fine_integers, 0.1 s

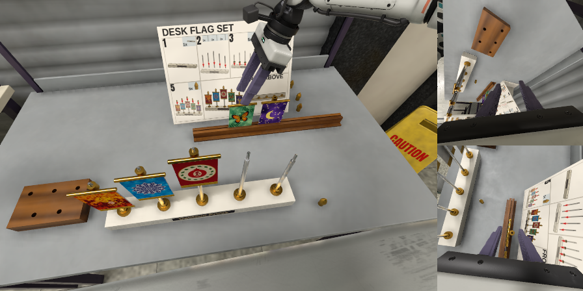R 573 -160 164, 1 34 -94, 100 -3 0, 46. L 462 411 263, 42 -53 -74, 78 62 0, 51. Base. Head -10 55. Camera 141 -12 552, 56 -10 -82, -17 -99 0
57267,-15962,16400,-20669,-19986,-3648,4584,46156,41123,26291,10623,22064,-4138,5081,0,0,0,-1724,9603

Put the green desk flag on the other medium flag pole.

57268,-15955,16118,-20679,-19987,-3644,4584,46153,41125,26284,10624,22064,-4139,5081,-5,1,0,-1718,9602
